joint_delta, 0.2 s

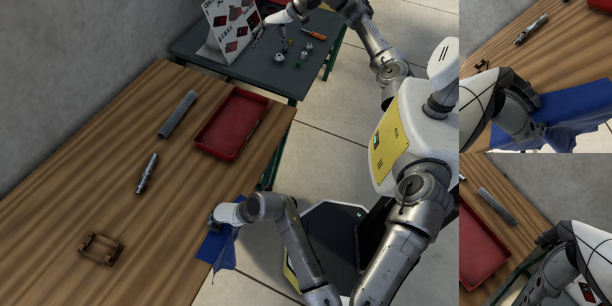R joints 46 87 -13 109 -98 87 -147, 538 -378 1069, 0 0 -100, 100 0 0, 104, tips 9 -10 133, 25 112 135, 7 113 135, -11 113 131. L joints 35 67 -40 130 46 -76 57, 578 284 836, -5 0 -100, -99 14 5, 27, tips 15 -27 134, 24 -70 134, 6 -72 135, -12 -74 132. Torso joints 607. Base. Camera 534 755 1803, 7 -62 -78, -98 -17 5

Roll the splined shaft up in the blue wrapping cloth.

R502499499499499501500500 L532466484454502493484504t500501500i501495501m500497501r500500500 B500500500
